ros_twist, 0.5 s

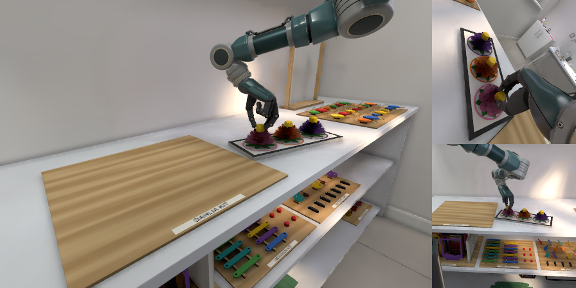R 368 -457 81, -1 0 -100, -93 -37 1, 20, tips 16 28 124, 24 62 125, 6 64 126, -10 42 58, -22 41 52. Base. Camera 100 158 261, 54 -77 -35, -82 -57 -2

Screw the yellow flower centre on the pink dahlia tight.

twist: {linear: {x: -0.002, y: -0.001, z: 0.000}, angular: {x: 0.00, y: -0.01, z: -0.05}}
gripper: {position: 0.023}
thumb: {thumb_x: -0.003, thumb_y: -0.016, thumb_z: 0.002}
index: {index_x: 0.001, index_y: 0.008, index_z: 0.001}
middle: {middle_x: 0.000, middle_y: 0.010, middle_z: 0.002}
ring: {ring_x: 0.000, ring_y: 0.000, ring_z: -0.002}
little: {little_x: 0.000, little_y: 0.000, little_z: 0.000}
cmd_vel: {linear: {x: 0.000, y: 0.000}, angular: {z: 0.000}}
